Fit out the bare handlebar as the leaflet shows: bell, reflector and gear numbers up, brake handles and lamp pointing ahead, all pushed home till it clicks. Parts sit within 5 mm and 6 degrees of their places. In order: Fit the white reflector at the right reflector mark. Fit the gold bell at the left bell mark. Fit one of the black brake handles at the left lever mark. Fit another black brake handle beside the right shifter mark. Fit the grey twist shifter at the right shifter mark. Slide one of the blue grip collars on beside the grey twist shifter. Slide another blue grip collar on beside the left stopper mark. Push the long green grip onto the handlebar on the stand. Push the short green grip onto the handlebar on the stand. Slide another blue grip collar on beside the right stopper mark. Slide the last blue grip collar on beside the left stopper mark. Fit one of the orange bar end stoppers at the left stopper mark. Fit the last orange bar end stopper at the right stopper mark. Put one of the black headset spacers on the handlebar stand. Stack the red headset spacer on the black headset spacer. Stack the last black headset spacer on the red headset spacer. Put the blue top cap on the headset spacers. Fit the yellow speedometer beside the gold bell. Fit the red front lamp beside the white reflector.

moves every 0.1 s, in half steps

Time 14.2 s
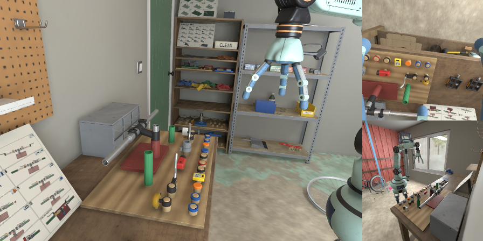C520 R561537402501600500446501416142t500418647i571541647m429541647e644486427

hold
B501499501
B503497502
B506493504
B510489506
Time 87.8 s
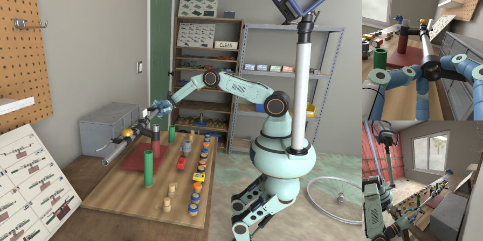C520 R470601559479496402406529519020t500491644i530517646m491505643e545553585

hold
R498500499500498500500
R498500496
R498500493
R499500492i467479480m522495486
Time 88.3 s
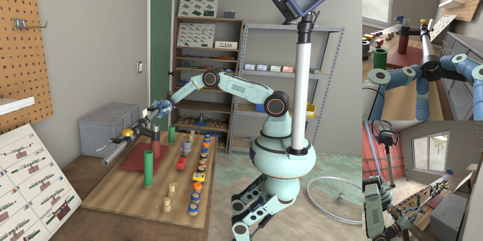C520 R470601558480496402406529518020t500491644i530517646m491505643e544553584

R499500492
R499500492
R497500492
R498498493
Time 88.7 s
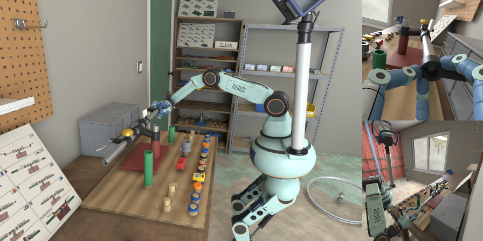C520 R470601557480496402406529518020t500491644i530518646m491505643e544553583

R500500494
hold
R498500499
hold
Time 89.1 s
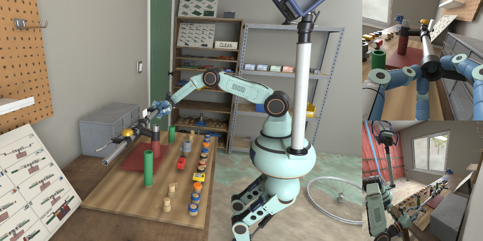C520 R470601556480496402406529518020t500491644i530518646m491505643e544553583

hold
R498500490t501515491i469480482m520497489
R497500482503502500500t501511494i473482486m516500493
R497498476511506496500t501509495i476484488m512502495
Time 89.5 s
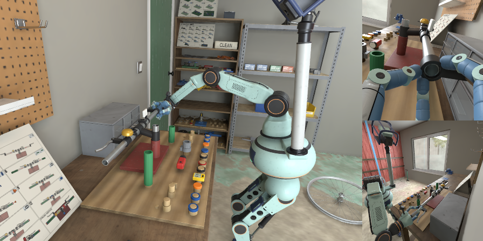C520 R469601554480497402406529519021t500491644i530517646m491506644e544551582

R498496475521512494500t501507496i478486490m510502496
R498494477529518493500t501506497i480488491m509501496
R498496480533520492500t501505497i481489492m508501496
R498494480536520491500t501505498i482490493m507501497
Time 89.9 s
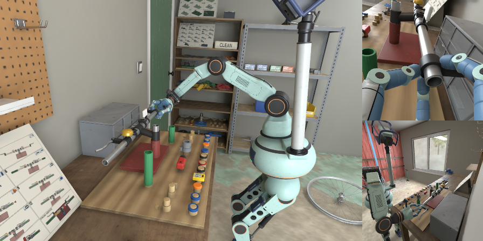C520 R469601549468517407411529535022t500490644i531517646m490507644e548535577

R498494480538520490500t501505498i482491493
R498496480538520490500t501504498i483491494m507500497
R498496480536520491500t501505498
R498496480525514492500t501506497i485491494m503498498
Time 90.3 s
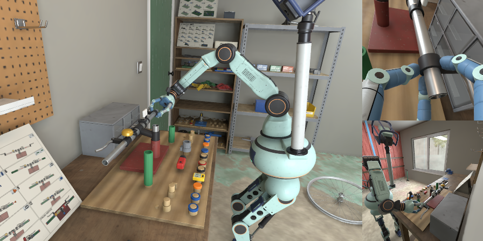C520 R468600545456545422420521557023t500488645i529518645m491509644e557518568

R497498482514508496500t501506497m502498499
R497502485503500500500
R496504489494496500500
R497504492
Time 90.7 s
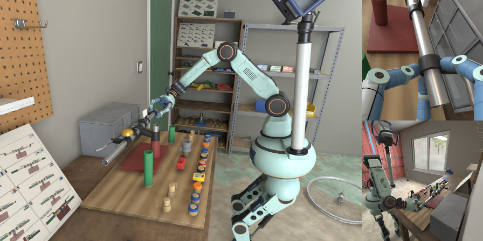C520 R468600543456546423421521558022t500489645i529518645m491508644e558516566

hold
Ri486490495m502498499
R498502496
Rt501508496i484488493m505495497
R496502489500498503500t501515492i476484489m513491492
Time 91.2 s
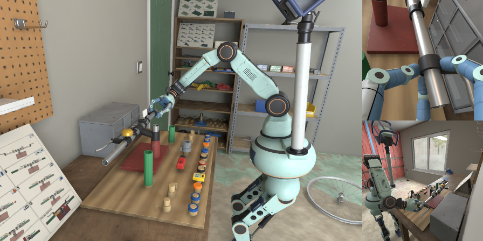C520 R468600543456546423421521557022t500489645i529518645m491508644e558516566

R496502480503496505500t501516492i475483488m514490491
R492502467503496508500t501516491
R489502454503496508500t501515491m514490490
R488500443503496505500
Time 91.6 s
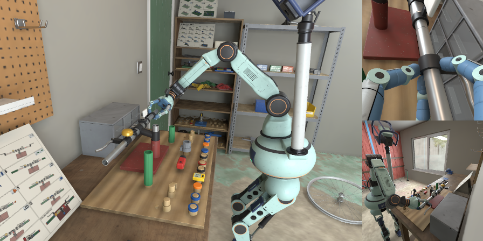C520 R466600536456546423418516556021t500489645i528518645m491507644e557516563

R486500436502498504500
R486500433
R488498434
R490498450
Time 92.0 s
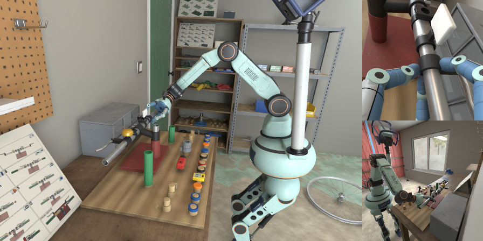C520 R463600522456546423418514555021t500489645i528518645m491506644e556515557

R495500469
R497500485t501516491i477482488m514490490
hold
hold
R500500497500500503500
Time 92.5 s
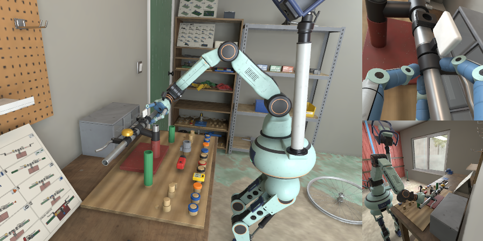C520 R463600518456546423418514555021t500489645i528518645m491506644e556515555

R500500494500500506500
R499500489
R499500483
R498500480
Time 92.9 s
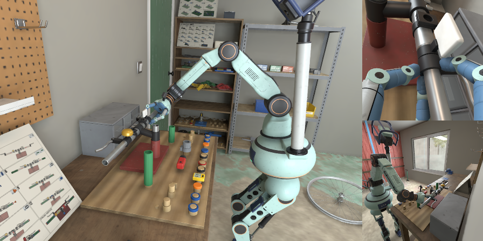C520 R463600517455545423418512555021t500489645i528518645m491507644e556515554

R497500479t501516491i477481488m513488490
R498500480
Rt500516490i476484489m518489486
R497500482
hold
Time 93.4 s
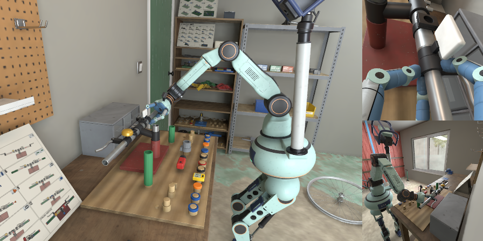C520 R463600516454545423418512556021t500491643i527520645m490507643e556514554

Rt500511494i482486493m514491491
R497500485t500504499i494495499m505496498
R498500490t500498500i501500500m499500500
R500500494t500496500i502501500m497501500
R498500499500500500500t500494500i504501500m496502500
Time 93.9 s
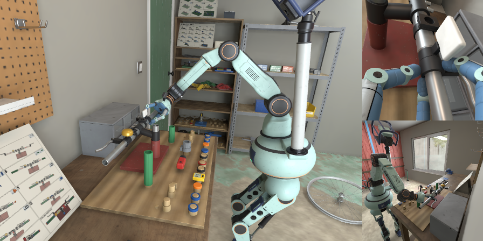C520 R463600516455545423418512555025t500489644i529521645m488508643e556514554

R499500502t500473502i516506501m479510502
R500500506t500473502i519507501m473514502
R502500507t500479502i512504501m479511502
R505496510i501499500m491505501
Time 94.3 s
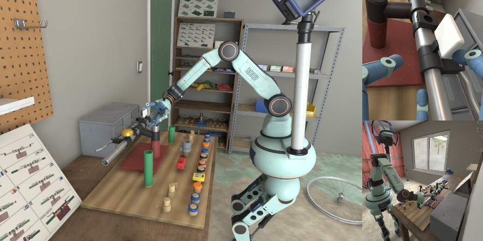C520 R463600517454545423418512556073t500461646i546527647m464520646e556514554

R513486522i494496500m499501501
R523476541i492495500
R537466561500500497500i492495500
R545460567500498494500t500496500i498498500m498501500
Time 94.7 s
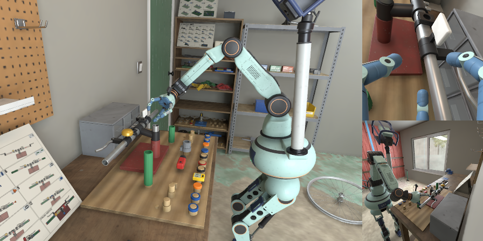C520 R469594528455545423418513556067t500460647i537522647m464521647e561510558

R546468547497494479500
R541480519493490462500
R538494490493488447500
R536506470496486434500
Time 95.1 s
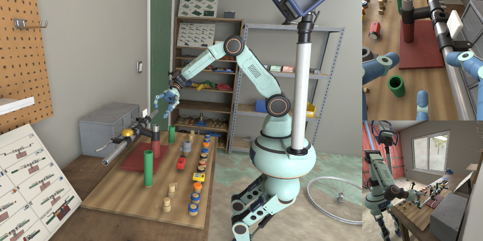C520 R478590531471551419421535550071t500456647i538522647m463522647e564508560

R535512459504488427500
R535514456511492425500
R534514458521498429500
R535516456529500432500
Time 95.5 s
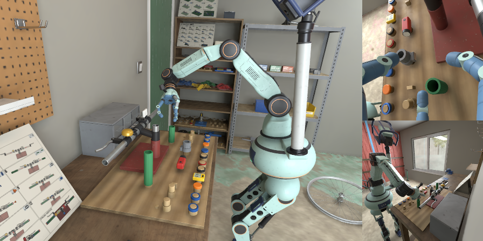C520 R488594521511565425452570553071t500456647i538522646m462522647e558513555

R533518455536504436500
R533520455544508440500
R531520455550512448500
R531524455553516453500
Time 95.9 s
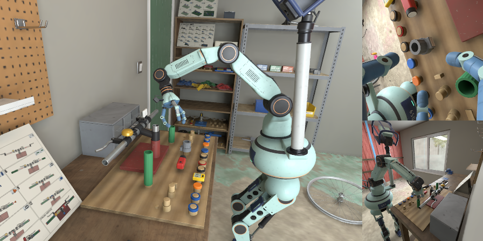C520 R496599512538576447486561578071t500456647i538522646m462522647e553517546

R528526455558518460500
R525530455561520468500
R521534454563524475500
R515534460560524483500
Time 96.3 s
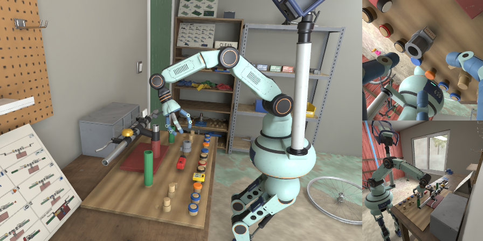C520 R501606503550583477511520597071t500456647i538522646m462522647e550521534

R509528471547518491500
R504520480531512495500
R501508490515506497500
hold
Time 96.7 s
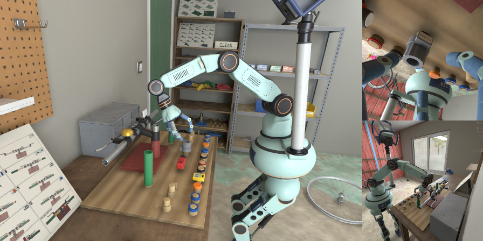C520 R502609500552585491518500598071t500456647i538522646m462522647e548525527

R500500500
hold
R502502501
R508514499
R515528497
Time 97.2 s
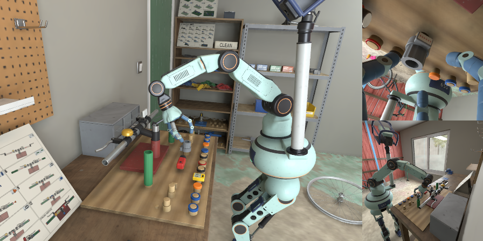C520 R504612500552585490518500598071t500456647i538522646m462522647e548525527

R522538495
R524540494500500497500
R517528496
R510514498
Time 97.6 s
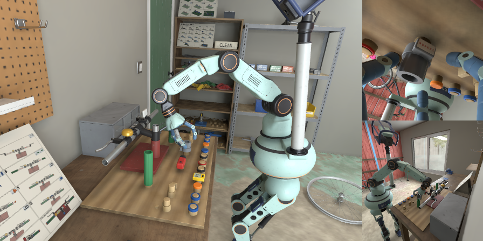C520 R508619499554584490518500598071t500456647i538522646m462522647e548525526

hold
hold
hold
Rt500512500i490494500m510494500
R500502500
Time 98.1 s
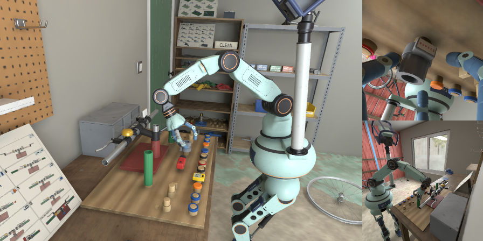C520 R508619499553584490518500598068t500458647i537521647m464521647e549525526

Rt500512500i489494500m510494500
Rt500498499i489494500m510494500
Ri489494500m510494500
Ri489494500m511494500
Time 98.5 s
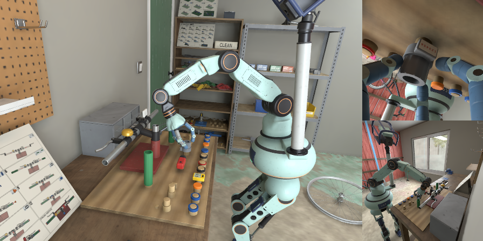C520 R508619498553584490518500598048t500462647i525514647m475514647e548525526

Rt500499500i489494500m511494500
Ri489494500m511494500
Rt500506499i495497497m505497497
Rt500516496i487492490m512493490
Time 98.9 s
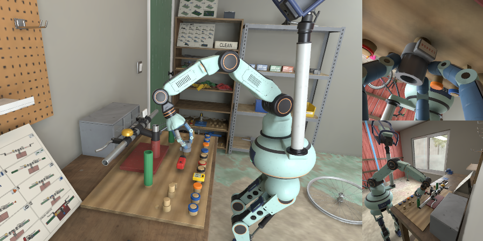C520 R508619499553584490518500598031t500459647i513509648m488507647e548525526

Rt500523493i480487483m519489484
Rt500520494i483487487m515490489
Rt500522493i484485487m515490489
Ri486484488m513490490
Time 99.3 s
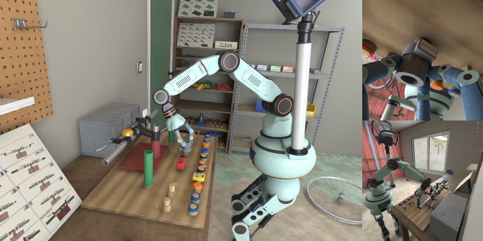C520 R508619499553584490518500598025t500462646i508511643m492507643e549525526

hold
R499498502i492486492m513489490
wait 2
R499492502m512488490
R499484502i493486493
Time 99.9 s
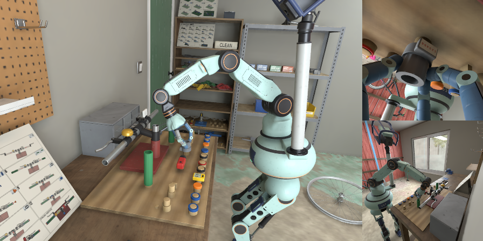C520 R508619499553584490518500598023t500462646i506509642m492507642e549525526

R499472502
R499462502t500522492i493485493m511488491
R495458509492496501500
R487454521482492503500
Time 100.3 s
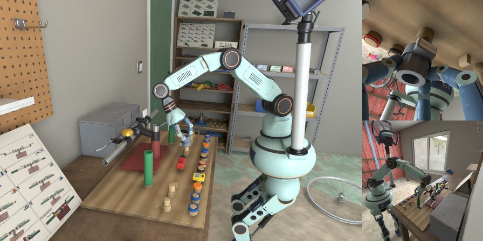C520 R508611499553584489517502599022t500463646i507509642m493507642e551522527

R476452543468484507500t500523492i494485493m509488492
R467452564453476512500
R462456578445472519500
R462460588442470524500
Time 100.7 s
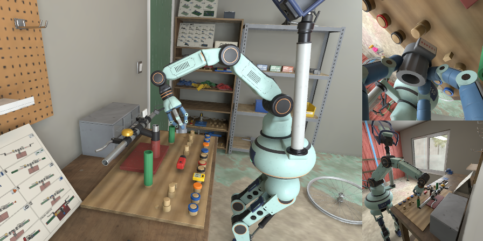C520 R501601511548582470500535594023t500463646i507509643m493507642e552518538

R465464591443470530500
R466468592446472535500i495484494m508487492
R468474593451474542500
R468480596454474548500
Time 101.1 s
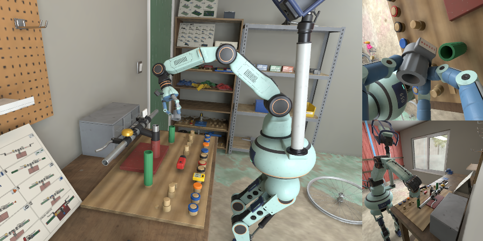C520 R493594531535576446468564569023t500463646i507509643m493507642e553518553

R468484596457474550500
R463488595462476554500t500523491i496484494m507487492
R459496591466478558500
R454502587471480562500
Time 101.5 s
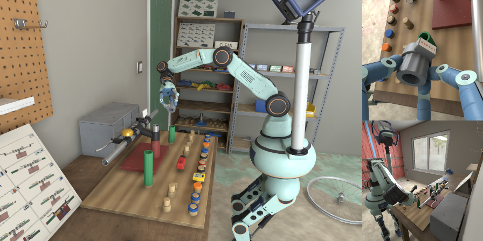C520 R485591549519569430435562544022t500463646i507509643m493507642e552523567

R445510579475482563500i497484495m507487493
R436518569479484564500
R427528551484484565500
R427530533488488563500
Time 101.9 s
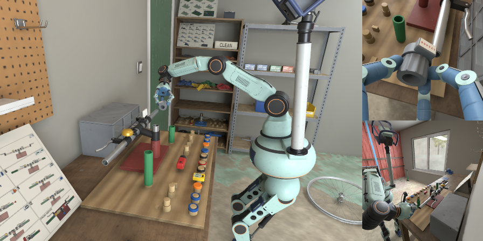C520 R470594566496559419406524523023t500463645i507508643m493507643e548537579

R443526514492492549500i498484494m506486492
R462518504497496531500
R480510499
R494502498499500504500i499484495m505487493
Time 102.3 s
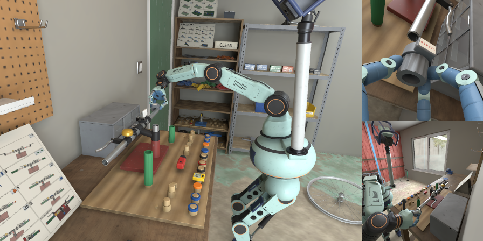C520 R461598569485553417402500518023t500463645i507508643m493507642e546546581

hold
hold
R504502495496502502500
R508504491490504502500
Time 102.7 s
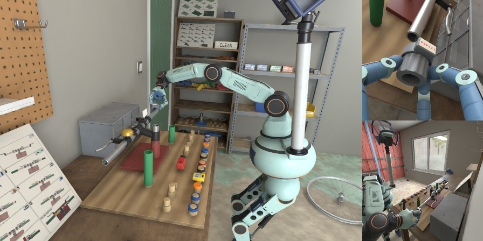C520 R461598568484552416402499519023t500463645i508508643m493507642e546545581

R515504486485504503500m504486494
R517506483482502503500
R516506485482502503500
R512504489487502502500
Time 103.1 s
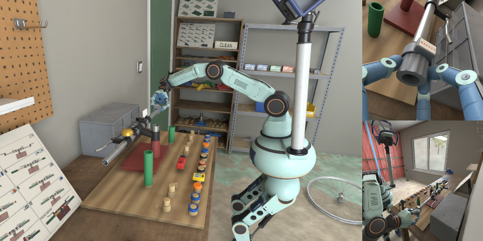C520 R464599565481542411402499521023t500463645i507508643m493506643e547542582

hold
R501500498498500499500
Ri500485496m504485494
hold
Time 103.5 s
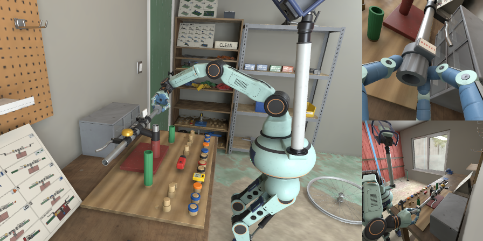C520 R465599564480538410402500522023t500463645i507508643m493506643e548541582

hold
hold
R500500497
R500500494
R499498492503500500500
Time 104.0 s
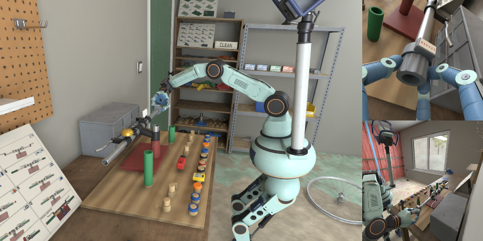C520 R465599563480538410402500522023t500463645i508508643m492506643e548541581

R498498490
R498500490
R498502490
R499500492
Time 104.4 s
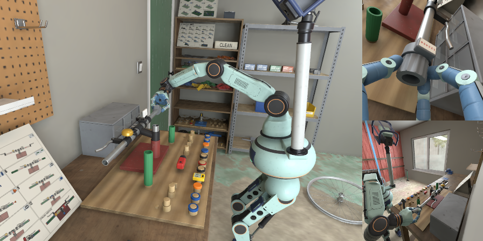C520 R464599562480540410402500522023t500463645i508508643m492506643e547540580

R498500493
R498500496
hold
hold
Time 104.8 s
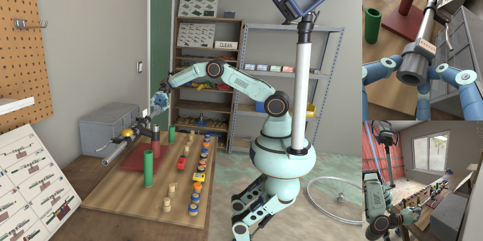C520 R464599560480540410402500522023t500462645i508508643m492506643e547540579

R498498490t500520494i501488497m502487495
R497498479t500517495i503489498m500489496
R496500468t500516496i504490499m499490497
R494500461504502501500t500514496i504491499m498491497
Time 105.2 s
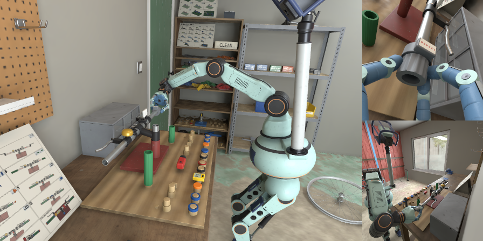C520 R463599556480539410402500522024t500462645i509508643m492506643e547538577

R493498462513502500500i504492499m498492498
R495496466521504503500t500513496i503493499
R496496471526504504500t500512497m499493499
R497496476525504505500i502494499m500494498
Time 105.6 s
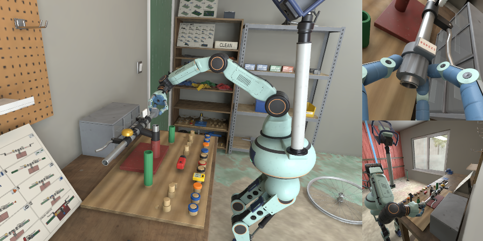C520 R462599549477551417403495524026t500462645i511508643m490506644e549530571

R496498483510502503500i502494500
R498500490496498502500
Ri502495500
hold
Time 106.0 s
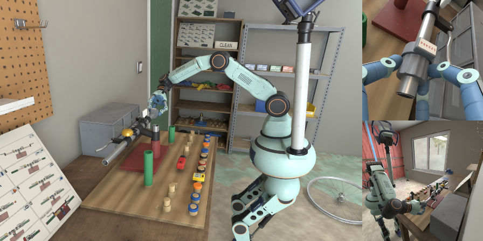C520 R462599546476552418403493523026t500462645i511508644m489506644e550528569

hold
R498500490t500519494i495491496m508490493
R496500480t500522493i491489494m512488491
R493500465500500497500t500524492i489488493m514487490
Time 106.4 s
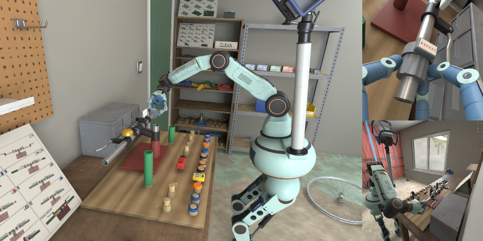C520 R461599544476552418403492523025t500463645i510508643m489506643e549528568

R490500450t500524492
R488500437i490487493
R486500433
R489500448
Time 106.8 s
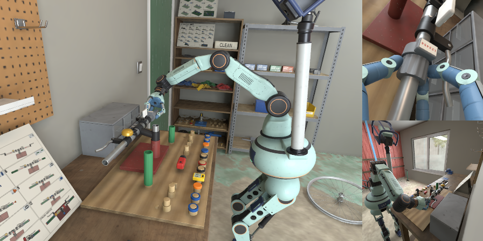C520 R459599532477552418403494523025t500463645i509508644m490506644e548527562

R493500465
R494500482
hold
R500500500t500523492i492487493
hold
